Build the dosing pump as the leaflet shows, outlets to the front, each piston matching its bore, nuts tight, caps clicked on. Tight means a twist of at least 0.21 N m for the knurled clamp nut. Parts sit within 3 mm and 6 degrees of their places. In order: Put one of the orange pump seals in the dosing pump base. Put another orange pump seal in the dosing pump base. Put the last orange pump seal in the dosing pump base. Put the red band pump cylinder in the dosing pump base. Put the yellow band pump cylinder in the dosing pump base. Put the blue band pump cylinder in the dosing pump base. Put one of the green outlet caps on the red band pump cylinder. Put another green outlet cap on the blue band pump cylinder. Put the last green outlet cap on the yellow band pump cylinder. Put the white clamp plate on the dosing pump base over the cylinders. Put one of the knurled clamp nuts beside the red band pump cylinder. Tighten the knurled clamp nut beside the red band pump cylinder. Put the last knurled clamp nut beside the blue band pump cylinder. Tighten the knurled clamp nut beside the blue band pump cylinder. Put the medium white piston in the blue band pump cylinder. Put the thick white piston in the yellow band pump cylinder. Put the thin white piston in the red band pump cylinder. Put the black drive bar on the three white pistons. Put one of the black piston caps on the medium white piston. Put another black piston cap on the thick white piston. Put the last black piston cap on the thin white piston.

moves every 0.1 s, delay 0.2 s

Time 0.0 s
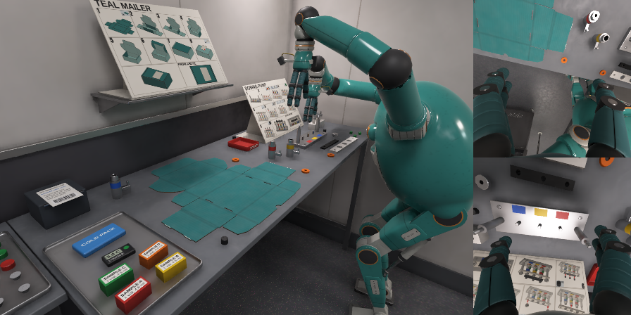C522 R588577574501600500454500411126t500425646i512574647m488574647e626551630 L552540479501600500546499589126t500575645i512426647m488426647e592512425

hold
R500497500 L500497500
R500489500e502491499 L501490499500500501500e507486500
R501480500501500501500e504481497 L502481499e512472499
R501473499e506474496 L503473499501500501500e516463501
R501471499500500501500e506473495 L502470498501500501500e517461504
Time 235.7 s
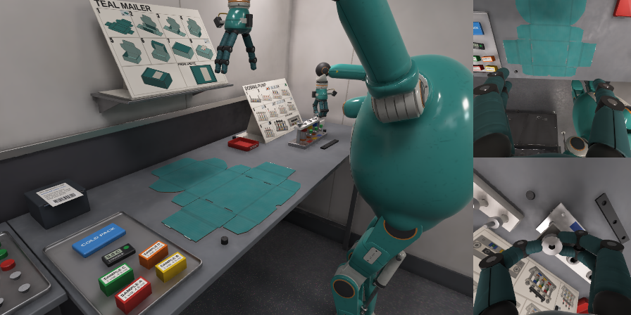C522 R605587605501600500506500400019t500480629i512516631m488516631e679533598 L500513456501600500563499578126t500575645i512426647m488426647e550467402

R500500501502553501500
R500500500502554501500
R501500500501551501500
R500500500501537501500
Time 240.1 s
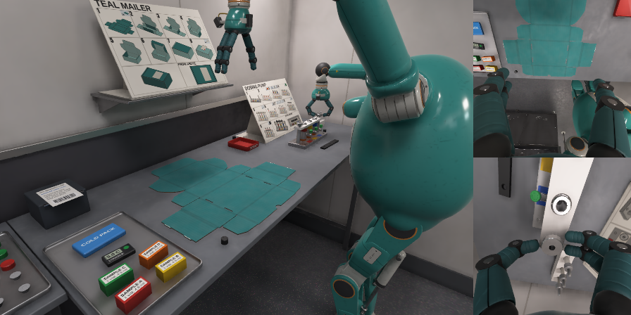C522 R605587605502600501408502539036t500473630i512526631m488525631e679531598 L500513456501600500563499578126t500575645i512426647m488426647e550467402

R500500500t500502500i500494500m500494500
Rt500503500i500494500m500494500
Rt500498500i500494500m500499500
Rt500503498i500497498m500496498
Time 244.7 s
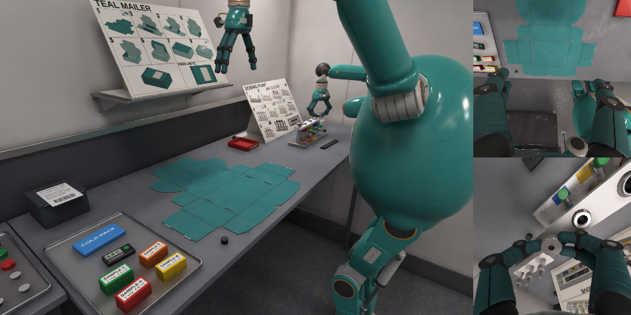C522 R605587605502600500403502476021t500478630i512516631m488517631e679534598 L500513456501600500563499578126t500575645i512426647m488426647e550467402

R500500500499455499500t500493500i500510499m500510499
R500500500499447499500t500497500i500510499m500510499
R500500500498445499500i500507500m500506500
R500500500498445499500i500502500m500501500
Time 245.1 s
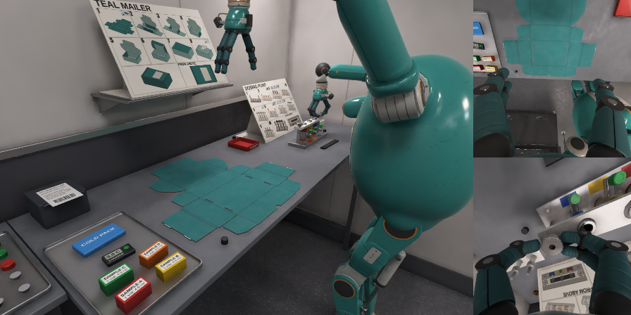C522 R605587605502600500419502442031t500474630i512521631m488522631e679533598 L500513456501600500563499578126t500575645i512426647m488426647e550467402

R500500500498445499500i500499500
R500500500498445499500
R500500500498445499500
R500500500498445500500
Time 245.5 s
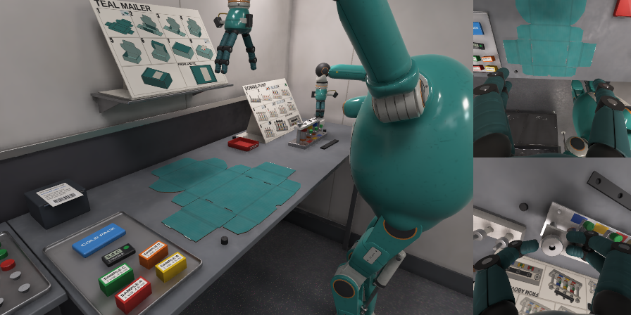C522 R605587605502600501487501401038t500472629i512527631m488527631e679533598 L500513456501600500563499578126t500575645i512426647m488426647e550467402

R500500500498445500500
R500500500499445499500
R500500500499445499500
R500500500498445499500
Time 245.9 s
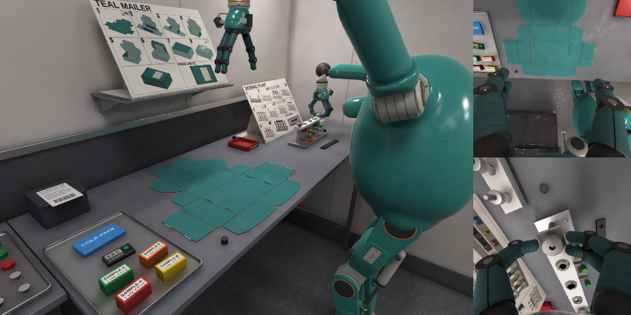C522 R605587606501600500564499423037t500472630i512527631m488527631e679532598 L500513456501600500563499578126t500575645i512426647m488426647e550467402

R500500500498445499500
R500500500498444499500
R500500500498444499500
R500500500498445499500
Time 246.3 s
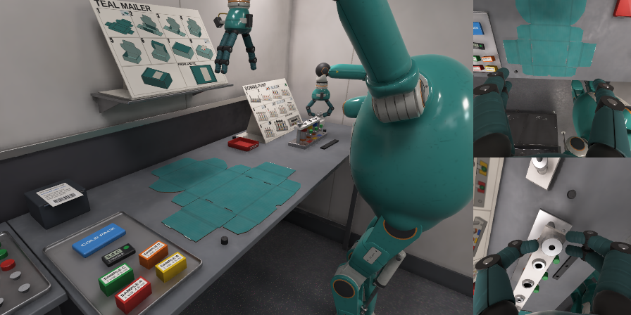C522 R605587606502600501600498495037t500472630i512527631m488527631e679532598 L500513456501600500563499578126t500575645i512426647m488426647e550467402

R500500500498445500500
R500500500498445500500
R500500500499445499500
R500500500499445499500
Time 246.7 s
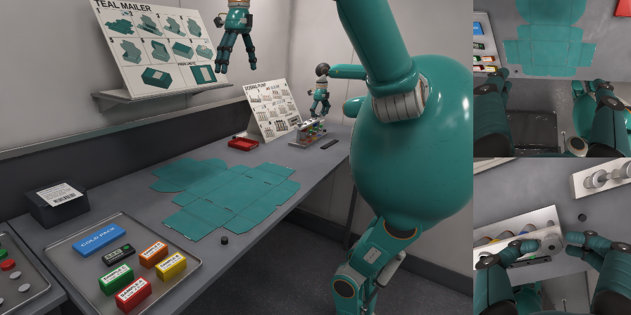C522 R605587606502600500571499570037t500472630i512527631m488527631e679531598 L500513456501600500563499578126t500575645i512426647m488426647e550467402

R500500500498445499500
R500500500498445499500
R500500500498445499500
R500500500498445499500
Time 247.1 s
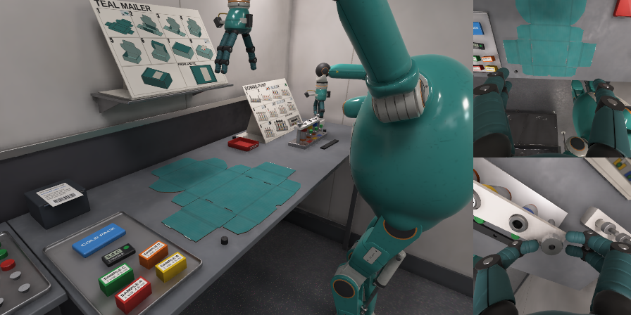C522 R605587605502600501507499600037t500472630i512527631m488527631e679531598 L500513456501600500563499578126t500575645i512426647m488426647e550467402

R500500500498448499500t500504500i500496500m500496500
R500500500499464500500i500495500m500495500
R500500500500483500500t500504500i500495500m500495500
R500500500500494500500t500503500i500495500m500495500
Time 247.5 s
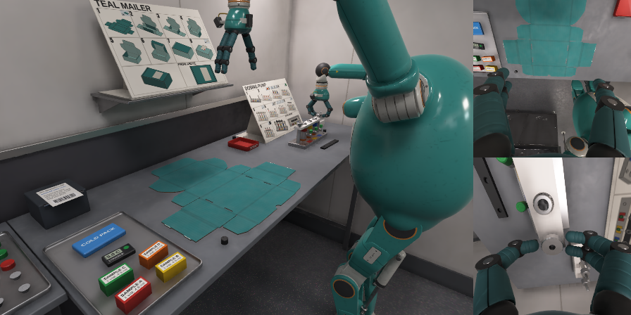C522 R605587605502600500426501567036t500473630i512526631m488526631e679531598 L500513456501600500563499578126t500575645i512426647m488426647e550467402

Ri500495500m500495500
Rt500502500i500495500m500495500
Rt500498500i500495500m500495500
R500500500500501500500t500502499i500498499m500498499
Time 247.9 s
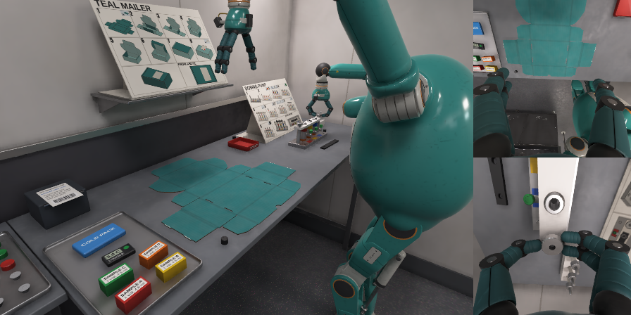C522 R605587605502600501416501554026t500477630i512520631m488520631e679531598 L500513456501600500563499578126t500575645i512426647m488426647e550467402

R501500500500505500500t500509495i500493496m500494496
R501500500500512500500t500516491i500489493m500489493
R501500500501529500500t500517490i500487492m500487493
R500499500502544501500t500517491i500485493m500486494e500497500
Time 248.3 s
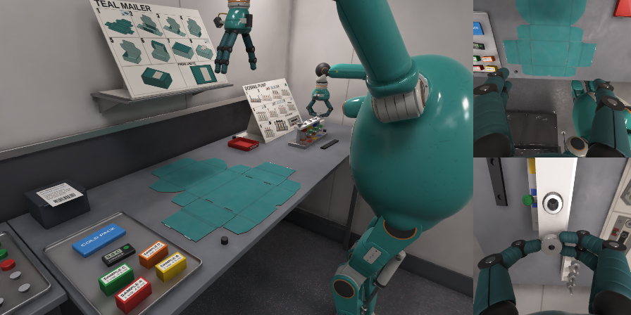C522 R605587605502600501417501556023t500478629i512518630m488517630e679531598 L500513456501600500563499578126t500575645i512426647m488426647e550467402

R500499500502551501500t500516492
R500499500502553501500i500486494
R500499500501554501500
R500500500501553501500
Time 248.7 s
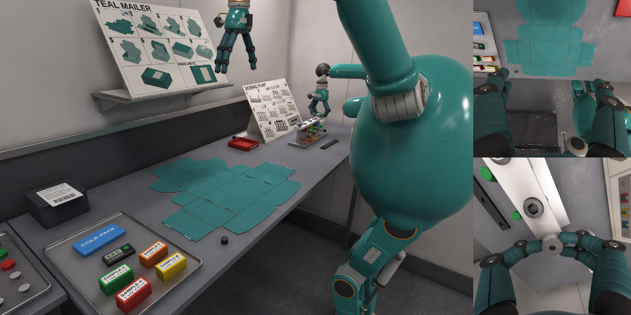C522 R605587605502600501461500592020t500480628i512517630m488516630e679530598 L500513456501600500563499578126t500575645i512426647m488426647e550467402

R500500500502553501500
R501500500502553501500
R501500500502553501500
R501500501502553501500
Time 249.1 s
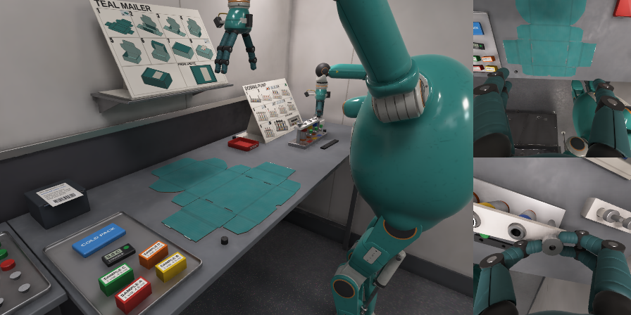C522 R605587605502600501539499592020t500480629i512517630m488516630e679531598 L500513456501600500563499578126t500575645i512426647m488426647e550467402

R500500500502553501500
R501500500501554501500
R501500500501553501500
R501500500501553500500
